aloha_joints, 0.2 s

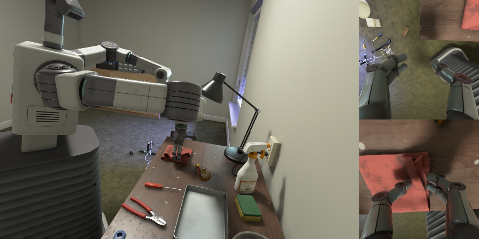R joints 103 45 -114 94 -90 69 3, 540 -205 790, 0 -1 -100, -71 -70 1, 30, tips 0 -24 145, 12 22 147, -12 23 146. L joints 117 29 -116 82 -73 70 -89, 608 98 913, 5 -5 -100, -72 -70 0, 49, tips 0 33 145, 12 -32 146, -12 -32 146. Torso joints 205. Camera 49 -885 1297, 54 77 -35, 83 -54 9
[2.036, 0.510, -2.032, 1.429, -1.270, 1.229, -1.551, 0.39, 0.000, 0.033, 0.145, 0.012, -0.032, 0.146, -0.012, -0.032, 0.146, 1.801, 0.793, -1.988, 1.635, -1.564, 1.199, 0.058, 0.23, 0.000, -0.024, 0.145, 0.012, 0.022, 0.147, -0.012, 0.023, 0.146, 0.205]

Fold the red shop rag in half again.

[2.036, 0.510, -2.032, 1.429, -1.270, 1.229, -1.550, 0.38, 0.000, 0.034, 0.145, 0.012, -0.033, 0.147, -0.012, -0.032, 0.146, 1.801, 0.782, -1.986, 1.624, -1.561, 1.205, 0.059, 0.17, 0.000, -0.019, 0.145, 0.012, 0.017, 0.147, -0.012, 0.018, 0.146, 0.205]
